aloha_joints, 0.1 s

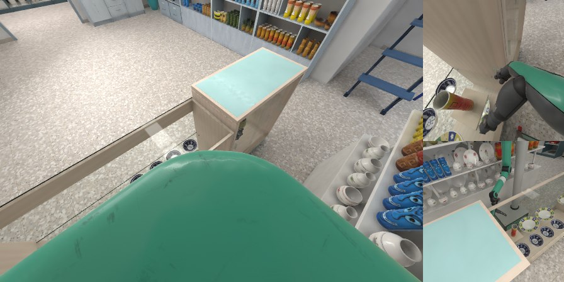R joints -33 -10 90 24 -49 34, 385 342 161, -36 59 -73, 93 12 -36, 119, tips 22 -14 152, 31 135 152, 6 130 155. Camera 76 52 1135, 36 40 -85, 75 -67 0
[-0.570, -0.180, 1.570, 0.420, -0.854, 0.590, 1.00, 0.022, -0.014, 0.152, 0.031, 0.135, 0.152, 0.006, 0.130, 0.155]

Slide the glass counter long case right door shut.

[-0.560, -0.161, 1.553, 0.413, -0.853, 0.587, 1.00, 0.022, -0.014, 0.152, 0.031, 0.134, 0.152, 0.006, 0.130, 0.155]
